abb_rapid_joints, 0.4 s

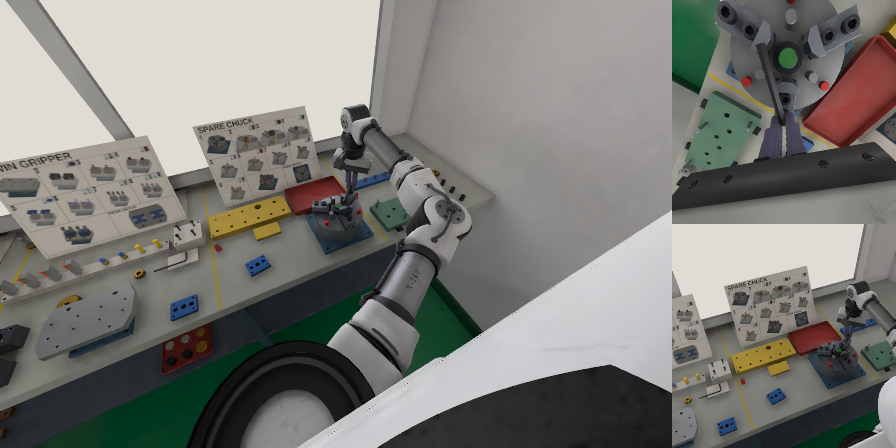R joints 68 88 -80 71 85 -99 -134, 761 -343 993, 0 0 -100, 69 73 0, 7. Torso joints 690. Base. Head -26 49. Camera 240 -34 1479, 60 -29 -75, -44 -90 0
MoveAbsJ [68.5,87.9,-79.9,71.3,84.8,-99.1,-134.3], vmax, fine, tool0;
g_MoveTo 7.3;
Set_torso [689.9];
Set_base [0.0,0.0,0.0];
Set_head [-25.8,48.6];

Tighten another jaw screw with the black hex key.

MoveAbsJ [68.5,87.8,-80.0,71.3,84.6,-98.9,-134.3], vmax, fine, tool0;
g_MoveTo 0.3;
